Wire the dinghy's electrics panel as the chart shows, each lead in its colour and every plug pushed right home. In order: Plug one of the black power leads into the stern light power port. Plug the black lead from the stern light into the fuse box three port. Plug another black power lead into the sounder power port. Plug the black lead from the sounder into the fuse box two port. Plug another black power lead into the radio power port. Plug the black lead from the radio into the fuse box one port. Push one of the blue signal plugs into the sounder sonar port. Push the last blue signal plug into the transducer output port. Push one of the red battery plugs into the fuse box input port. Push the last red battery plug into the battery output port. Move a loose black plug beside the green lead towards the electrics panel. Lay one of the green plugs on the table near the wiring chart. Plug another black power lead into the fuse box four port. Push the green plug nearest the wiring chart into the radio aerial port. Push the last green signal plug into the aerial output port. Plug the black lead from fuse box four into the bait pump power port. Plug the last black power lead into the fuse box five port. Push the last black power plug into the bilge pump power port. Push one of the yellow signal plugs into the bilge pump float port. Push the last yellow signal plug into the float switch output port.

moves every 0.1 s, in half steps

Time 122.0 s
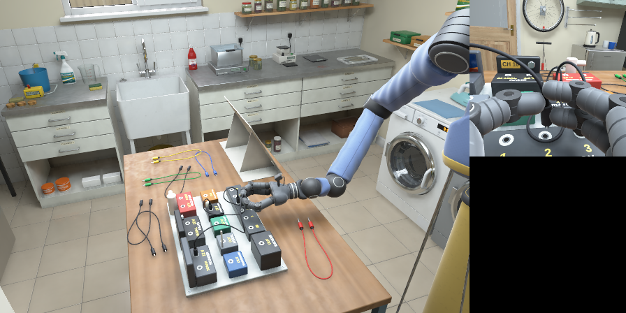C530 R502692508401506489489501599000t500486659i515504661m485513661e651640591

hold
R499500498
hold
hold
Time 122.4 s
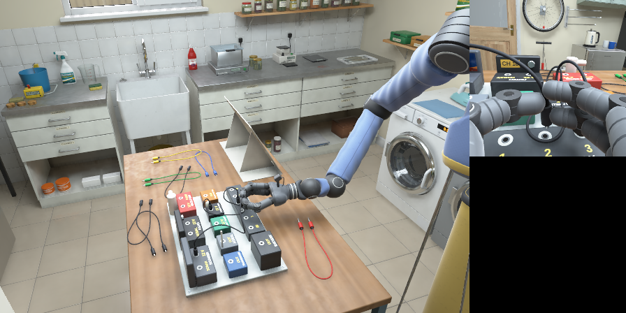C530 R501692508401506489489500599000t500486659i515504661m485513661e651640591

R504500498497500495500
R504502500494500492500
R504502500491502491500
R503504501491502491500
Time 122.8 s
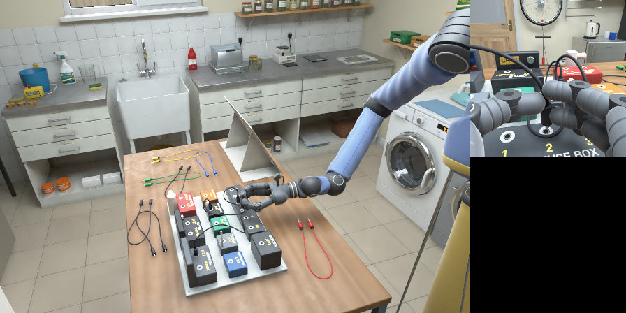C530 R502693508401512489490506599000t500486659i515504661m485513661e652639592

R499506498495500494500
R495506498
R497506499
R499508498
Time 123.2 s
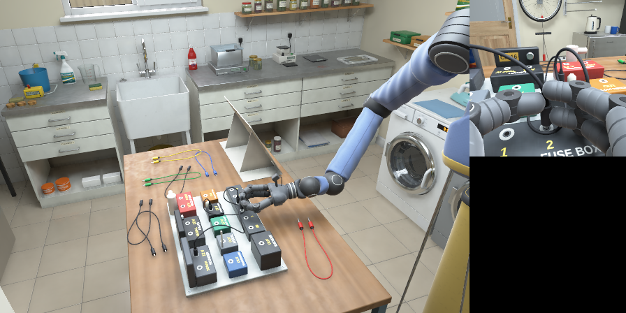C530 R501695508401513489490508599000t500486659i515504661m485513661e651639592

R502510499501500497500
R502512499t500508496m500492496
R502514499t500509495i500493496m500491496e491500500
R502514499t500511494i500492495m500490495
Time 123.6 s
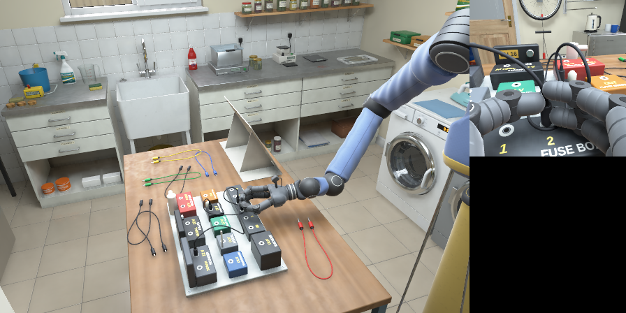C530 R501697508402514489490508599000t500486659i515504661m485513661e650639592

R502514499501500497500t500512493i500491494m500489494
Rt500513492i500490493m500488493
Rt500514491i500489492m500487493
Ri500489493
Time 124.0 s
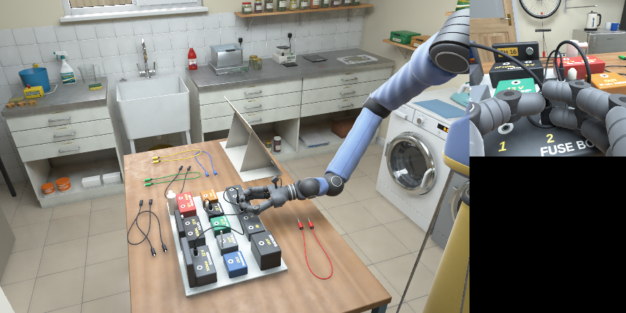C530 R501698508402515489490508599000t500486659i515503660m485513661e650639592

hold
R502502499t500509494i500496495m500491495
R502500499t500500498i500507498m500500497
R501498497t500494500i500513500m500506499
R504496498t500493500i500515500m500507499
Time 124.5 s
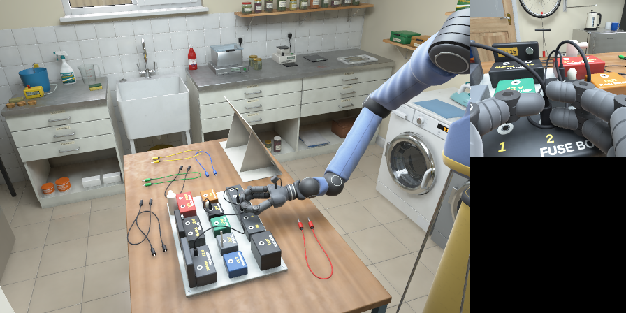C530 R501698508402515489490508599005t500484658i515509659m485514659e650639592

R518484500t500493502i500513501m500507501
R534468501t500497501i500506501m500503501
R540456500
R535452503t500501499i500499500m500499500e516468523
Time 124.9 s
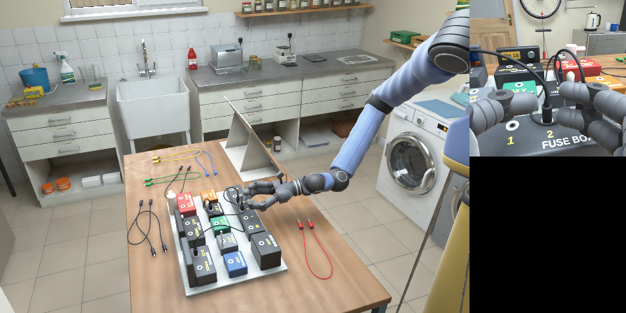C530 R507692509402516489490508599019t500478659i515520660m485520660e655635595

R525446501498500501500e509466522
R516440497496502502500t500501500e506472517
R501426493493504504500e501482511
R488408488488506503500e492488511
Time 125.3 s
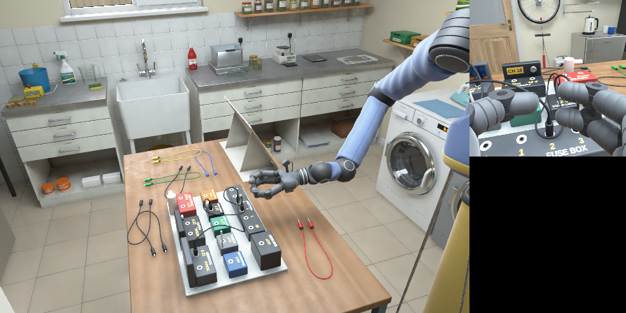C530 R510678509402514490491511599018t500479659i515520660m485519660e656629599

R477390485486508503500e479490508
R466378481483508502500e469494504
R453382472482508500500e449504496
R439392463480510496500e427516487
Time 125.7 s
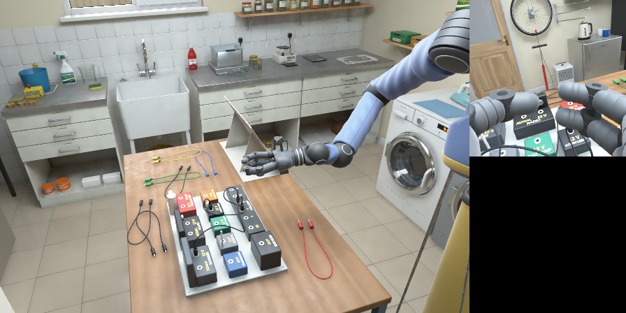C530 R503654505401513494497524597017t500479659i515520660m485519660e649628600

R425416456479510493500e406526472
R415442453480510490500e390526467
R412464452483510488500e386524462
R414482451484510486500e389518459
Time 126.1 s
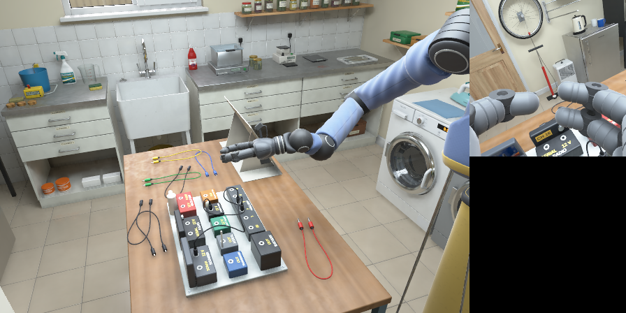C530 R484640496402520500507538592017t500479659i515519660m485519660e627636592

R418492451483510484500e396512460
R423494453483510484500e405504462
R430498457482510482500e413490472
R436496460482508482500e430500467
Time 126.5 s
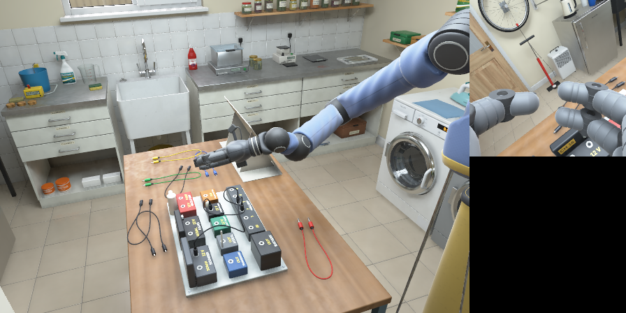C530 R465640486405532504520549585017t500479659i515519660m485519660e604639582

R448498467488506484500e466536450
R458500474488506484500e494578420
R463502474488506484500e511612386
R463502474488504486500e513628353
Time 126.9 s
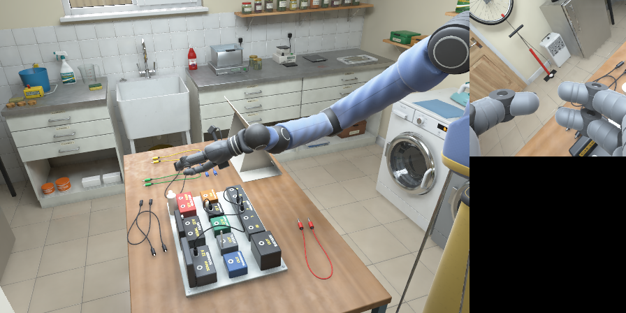C530 R454641480410543507531554578017t500479659i515519660m485519660e597649567

R462508472489506483500e508626329
R461514475488506479500e494606320
R460516473488508479500e482578326
R461520475489508478500e472556333
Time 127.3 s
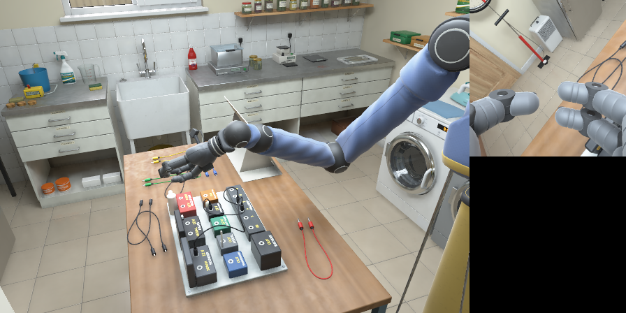C530 R444644475417556507543555571017t500479659i515519660m485519660e594670532

R464532476488508475500e466538332
R464544477489510468500e458518342
R464554476489512463500
R465574479490512456500
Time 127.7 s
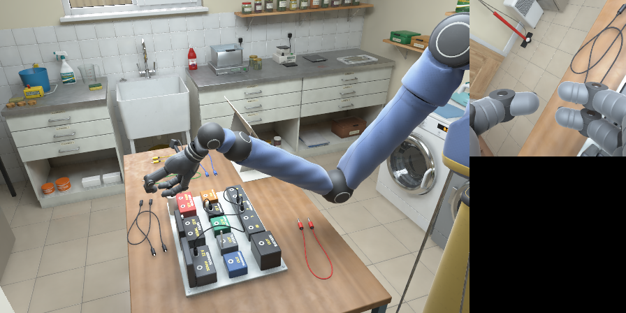C530 R435655469434575505560549563017t500479659i515519660m485519660e585675497

R467600483491512449500e427464415
R473610482491512444500
R480610486493512445500
R482602491497508448500
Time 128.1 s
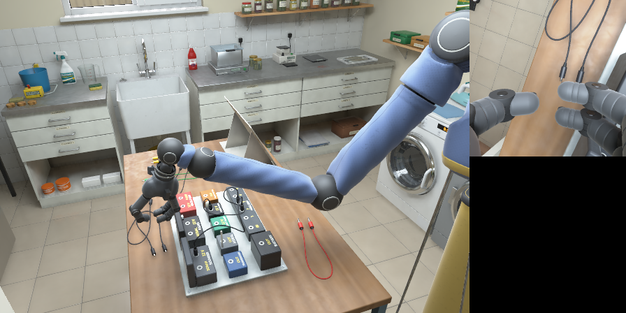C530 R429681465469595502581525554017t500479659i515519660m485519660e570666480

R487590495497506453500
R491568495496506464500
R496546495498504477500
R498522496500502487500
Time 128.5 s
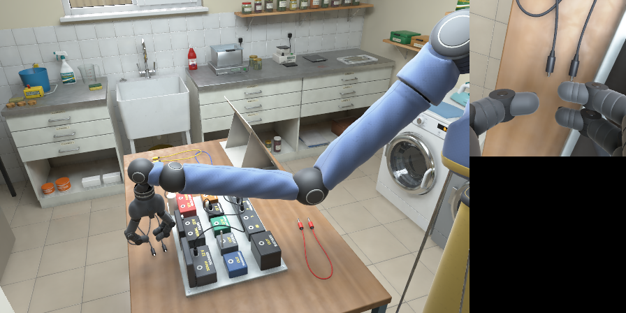C530 R427698464498600500587501550017t500479659i515519660m485519660e557656474

hold
R503494501
hold
hold
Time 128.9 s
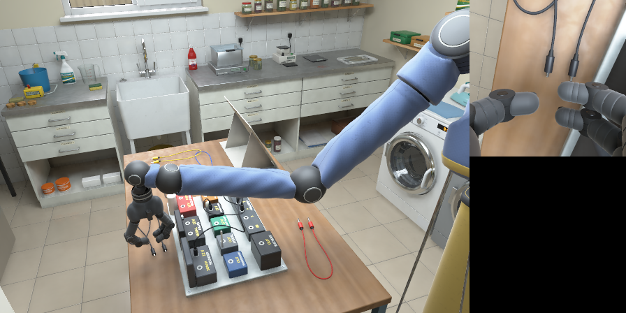C530 R427699464500600501587500550017t500479659i515519660m485519660e556655474

hold
hold
R504494500
hold
hold
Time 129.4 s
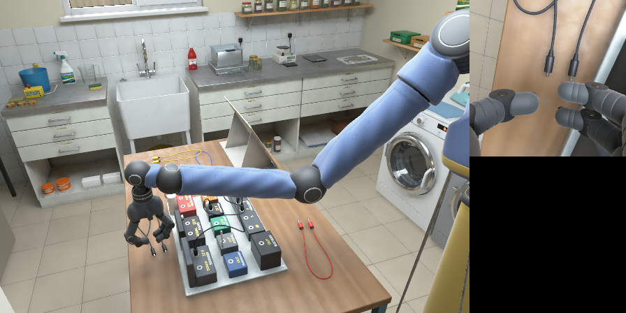C530 R427699464500600501587500550017t500479659i515519660m485519660e556655474

hold
R494516514500504500500t500496500i500504500m500504500
R483536528500506500500
R480548537500508500500
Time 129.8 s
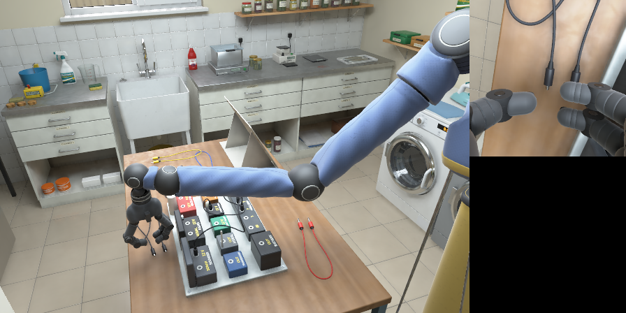C530 R424704468501600501588499547024t500476659i515522660m485522660e554653475

R481548534498508501500
R487538524499506503500
R496524511
R502518504
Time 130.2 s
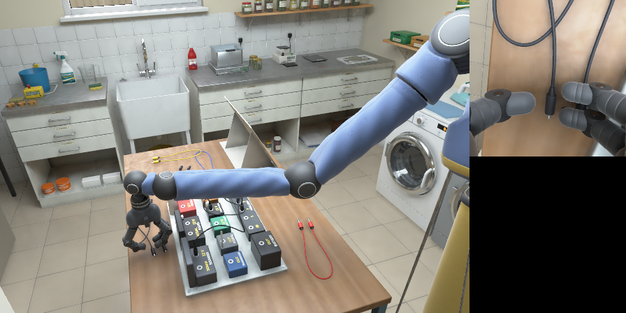C530 R421713472500600500590500544025t500475659i515523660m485523660e552652476

R501516502
R497512499
R493508495
R488506490
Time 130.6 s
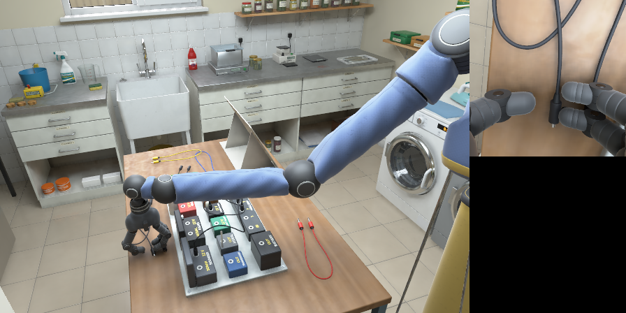C530 R419717472500600500590500544025t500475659i515523660m485523660e551650476

R487504491
R488506493
R489508492
R496504495
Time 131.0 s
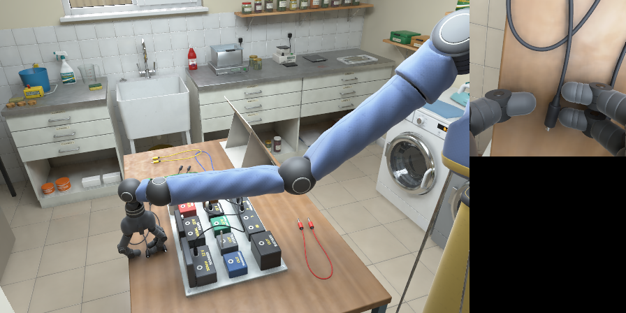C530 R416718470500600500590500544025t500476658i515523660m485523660e547646475

hold
hold
Rt500499501
Rt500506500i500495500m500495500
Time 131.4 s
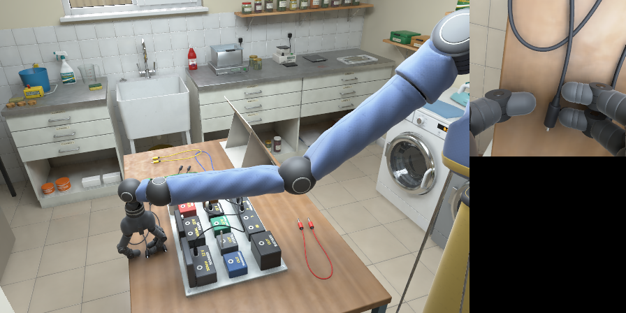C530 R416718470500600500590500544025t500476658i515523660m485523660e547646475

hold
Rt500505500
Rt500503500i500496500m500496500
Ri500496501m500496501
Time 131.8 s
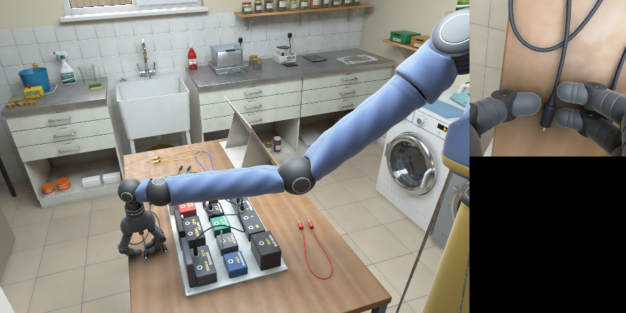C530 R416718470500600500590500544013t500482658i515518659m485518659e547646475

Rt500502501i500496501m500496501
Rt500503501i500496501m500496501
Rt500503500i500495500m500495500
Rt500501500i500495500m500495500
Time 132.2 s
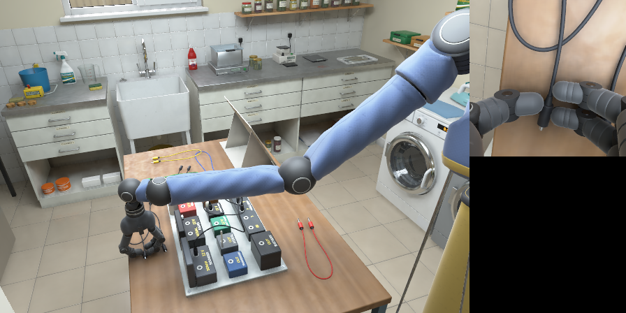C530 R416718470500600500590500544007t500484659i515514660m485514660e547646475

Rt500499500i500495500m500500499
Ri500495500m500501500
Ri500495500
Ri500495500
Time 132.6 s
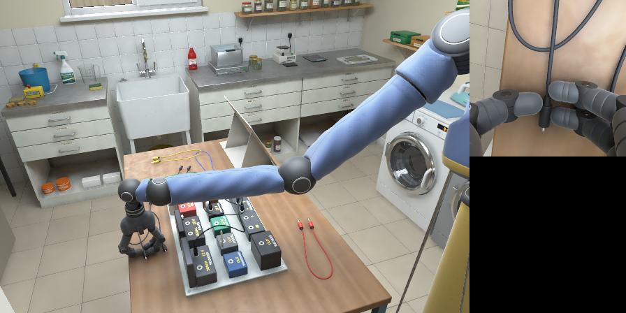C530 R416718470500600500590500544007t500483659i515510660m485514660e547646475

Ri500495500
Ri500495500
Ri500495500
Rt500506497i500496497m500496498
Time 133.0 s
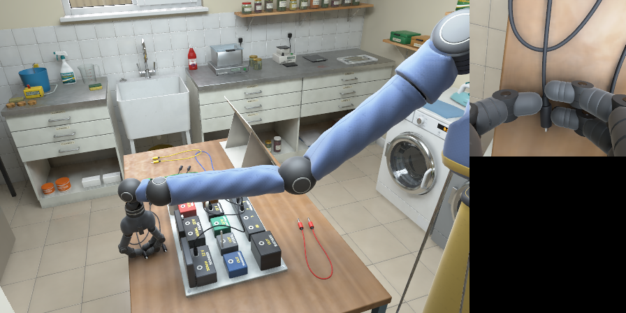C530 R416718470500600500590500544005t500483659i515506660m485515660e547646475

Rt500511494i500493495m500491496
Rt500515492i500490493m500488494
hold
hold
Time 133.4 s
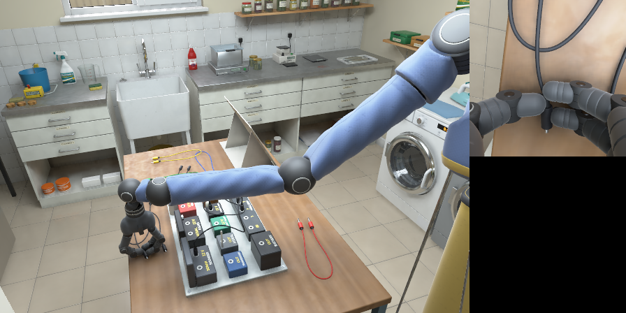C530 R416718470500600500590500544000t500486657i515504659m485514659e547646475

Rm500488495
R504494498t500512493
R505484497
R506472499501500502500t500511494i500492496m500489495
R504460500501500506500t500508496i500495497m500491496
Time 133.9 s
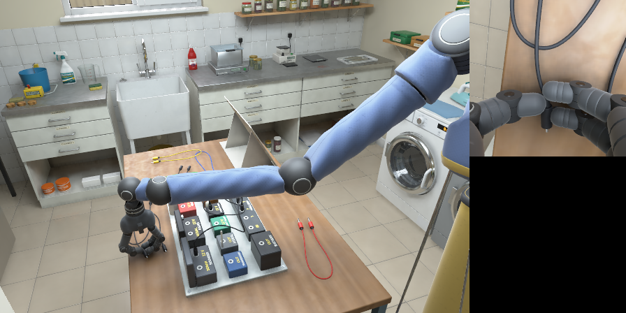C530 R416716470499600500590501544000t500486658i515504659m485514660e548647475

R507454501499500512500t500505498i500497499m500493498
R507454501498500514500t500507497i500495498m500492497
R508454503500500518500t500509496i500494497m500491496
R508454503503500519500t500511494i500493495m500489494
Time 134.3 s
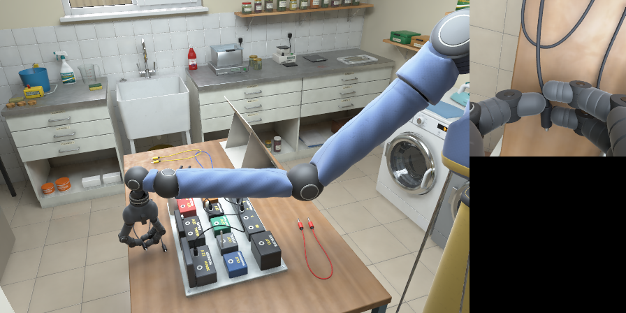C530 R417706470488599500589511544000t500486658i515504660m485514661e555654476

R512442505508498521500t500509495i500494496m500490495
R516420510512496525500t500510494i500492496m500489495
R525400515519492529500t500509495i500494497m500490495
R530384516526490534500t500510494i500493496m500489494
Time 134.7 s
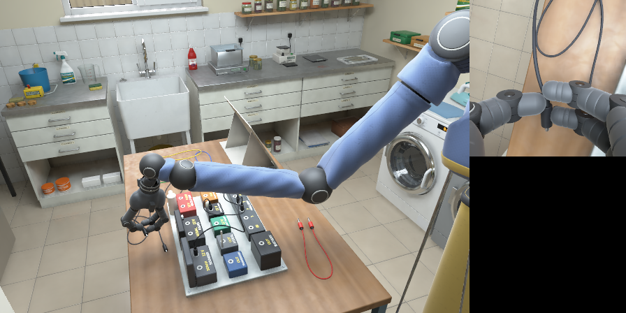C530 R420690472469595508584523549000t500486659i515503660m485514661e564662485

R534392519530486539500t500512493i500492495m500488494
R541412520532482542500t500513492i500491494m500487493
R544434521530478543500t500514492i500490494m500486493e549504641
R545454523530474543500e554498632
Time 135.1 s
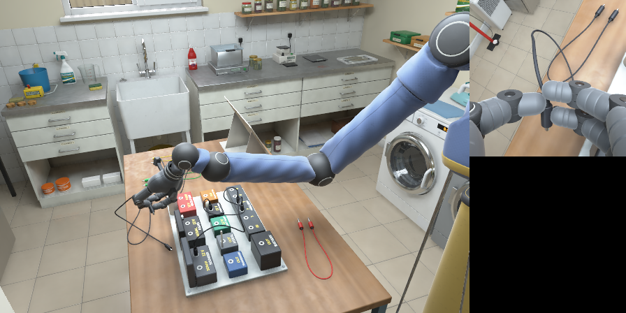C530 R427670477440577523568534565000t500487659i515503659m485514661e575665516

R545468525532472542500e561496619
R549480527533470540500t500514491e578508595
R553488527533468540500e606532562
R559500529534466537500e637552533
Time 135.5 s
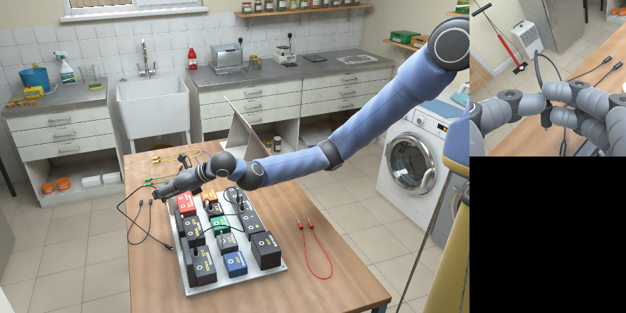C530 R437665482416550521540532586000t500487659i515503660m485513661e592667538

R561508533533466535500e653554521
R557520530533464535500e657546516
R551536526532462533500e646534515
R542560522529464528500e611508535
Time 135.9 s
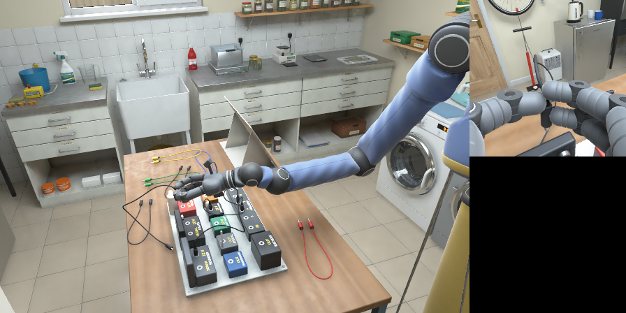C530 R448668487403525505509514599000t500487659i515503660m485513661e624676541

R530580516523468524500e569482560
R516578510515476517500
R507568505510484511500
R502554504t500512493i500492495m500488494
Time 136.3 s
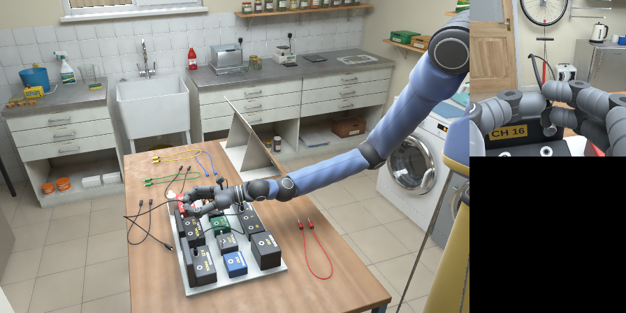C530 R452684489401513490490501599000t500487659i515503660m485513661e635674550

R500544500t500508495i500494497m500491496
R502526499t500507496i500496497m500492496
Re494496505
R503500501i500495497m500492496
